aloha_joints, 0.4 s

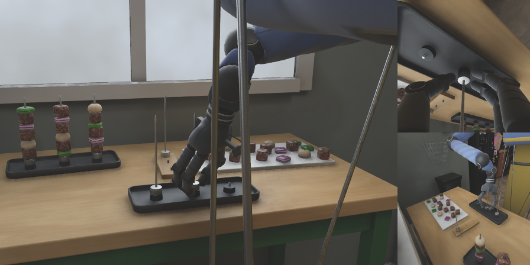R joints 54 33 -94 109 -54 -51 32, 619 -19 40, 34 15 -93, -43 90 -1, 34, tips 0 -29 176, 15 27 178, -15 27 178. Torso joints 944. Camera -246 346 414, 89 -38 -26, -39 -92 2
[0.945, 0.574, -1.634, 1.904, -0.948, -0.885, 0.558, 0.22, 0.000, -0.029, 0.176, 0.015, 0.027, 0.178, -0.015, 0.027, 0.178, 0.944]

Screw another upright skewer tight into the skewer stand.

[1.035, 0.644, -1.720, 1.864, -0.772, -0.524, -0.167, 0.22, 0.000, -0.030, 0.176, 0.015, 0.028, 0.178, -0.015, 0.027, 0.178, 0.945]
